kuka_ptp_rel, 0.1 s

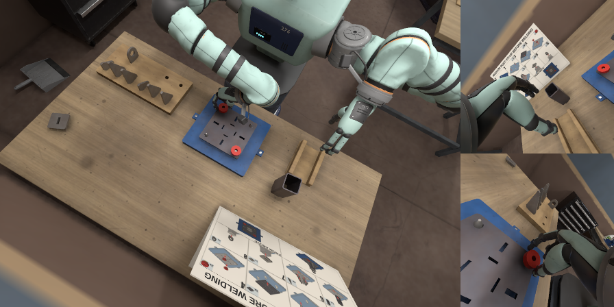R joints 121 26 -89 96 -127 145 -49, 428 -20 61, 0 0 -100, -12 -99 0, 8, tips -4 26 104, 29 56 105, 6 37 59. L joints 102 98 -46 128 130 -114 102, 449 276 242, 0 0 -100, -99 -13 0, 68, tips 13 1 104, 17 -79 105, 3 -80 105. Torso joints 141. Base. Camera 771 111 690, -32 -5 -95, -49 87 12

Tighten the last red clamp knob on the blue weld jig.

R: GRIP(0.0)
R: SET_thumb({thumb_x 2.2, thumb_y 0.3, thumb_z 0.2})
R: SET_index({index_x -1.2, index_y -0.8, index_z -0.3})
L: GRIP(67.8)
